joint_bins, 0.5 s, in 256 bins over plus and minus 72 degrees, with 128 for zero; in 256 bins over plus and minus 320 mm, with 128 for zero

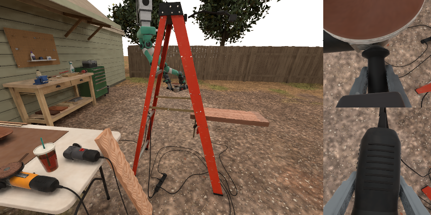R joints 10 32 39 26 -51 126, 496 -204 906, 41 27 -87, 52 -85 -2, 64. L joints -55 32 39 1 -40 -4, 298 -235 910, 29 -43 -85, -85 -52 -2, 29. Torso joints 468. Base. Camera -291 -1948 1369, 24 90 -37, 97 -25 1

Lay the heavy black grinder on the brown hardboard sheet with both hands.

128 128 128 128 128 128 172 128 128 127 128 128 128 1 128 65 142 136
